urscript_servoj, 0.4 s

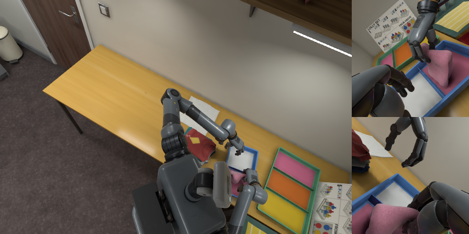R joints 7 20 -35 116 28 -61 -8, 499 -3 920, 12 16 -98, 61 76 20, 5, tips 16 37 123, 24 57 124, 6 58 124, -13 52 121. L joints 31 78 -52 130 62 -42 13, 486 163 971, 0 0 -100, -65 76 0, 55, tips 16 -11 124, 27 -82 125, 6 -83 125, -16 -83 121. Torso joints 741. Base. Camera -136 -53 2115, 29 42 -86, 91 -40 11
servoj([0.1295, 0.3492, -0.6081, 2.0234, 0.4872, -1.0590, -0.1337]) # right
rq_move(243) # right
set_thumb([0.016, 0.037, 0.123]) # right
set_index([0.024, 0.057, 0.124]) # right
set_middle([0.006, 0.058, 0.124]) # right
set_ring([-0.013, 0.052, 0.121]) # right
servoj([0.5458, 1.3596, -0.9099, 2.2645, 1.0765, -0.7381, 0.2197]) # left
rq_move(108) # left
set_thumb([0.016, -0.011, 0.124]) # left
set_index([0.027, -0.082, 0.125]) # left
set_middle([0.006, -0.083, 0.125]) # left
set_ring([-0.016, -0.083, 0.121]) # left
set_torso([0.741])
set_base([0.000, 0.000, 0.0000])

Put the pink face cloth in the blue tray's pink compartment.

servoj([0.0118, 0.3924, -0.5800, 2.0649, 0.5448, -0.8682, -0.2329]) # right
rq_move(235) # right
set_thumb([0.016, 0.035, 0.123]) # right
set_index([0.024, 0.060, 0.125]) # right
set_middle([0.006, 0.060, 0.125]) # right
set_ring([-0.014, 0.060, 0.120]) # right
servoj([0.5458, 1.3594, -0.9100, 2.2648, 1.0753, -0.7386, 0.2206]) # left
set_thumb([0.017, -0.011, 0.124]) # left
set_middle([0.006, -0.082, 0.125]) # left
set_ring([-0.016, -0.082, 0.121]) # left
set_base([0.000, 0.000, 0.0001])
